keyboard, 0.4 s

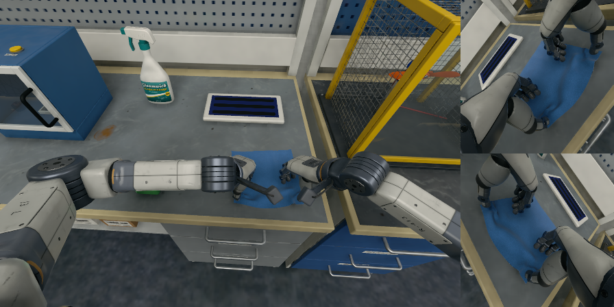R 172 496 273, 1 100 -3, -46 3 89, 48, tips 15 15 125, 21 78 126, 4 78 125, -13 78 122, -28 81 109. L 33 496 276, -1 100 -2, -42 -3 -91, 48, tips 15 -15 124, 21 -78 126, 4 -78 125, -13 -78 121, -27 -81 109. Camera 1337, 0 78 62, 100 0 0

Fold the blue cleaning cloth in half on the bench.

R> f8 L> f8 x1
